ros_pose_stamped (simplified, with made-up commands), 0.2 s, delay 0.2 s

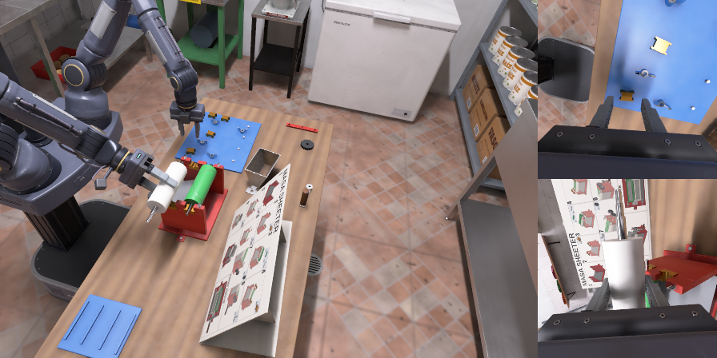R 534 -139 197, 87 4 -50, -50 -2 -87, 51. L 428 211 83, 0 0 -100, 98 20 0, 44. Base. Camera 908 -680 933, -13 67 -73, 96 27 8
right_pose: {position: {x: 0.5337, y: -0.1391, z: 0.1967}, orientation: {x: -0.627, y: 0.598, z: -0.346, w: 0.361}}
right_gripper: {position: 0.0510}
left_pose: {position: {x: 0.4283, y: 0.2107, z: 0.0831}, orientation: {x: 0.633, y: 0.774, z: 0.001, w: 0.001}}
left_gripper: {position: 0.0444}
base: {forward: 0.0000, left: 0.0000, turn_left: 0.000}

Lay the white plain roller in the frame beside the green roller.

right_pose: {position: {x: 0.5322, y: -0.0917, z: 0.1972}, orientation: {x: -0.626, y: 0.597, z: -0.346, w: 0.363}}
right_gripper: {position: 0.0410}
left_pose: {position: {x: 0.4284, y: 0.2108, z: 0.0830}, orientation: {x: 0.633, y: 0.774, z: 0.001, w: 0.001}}
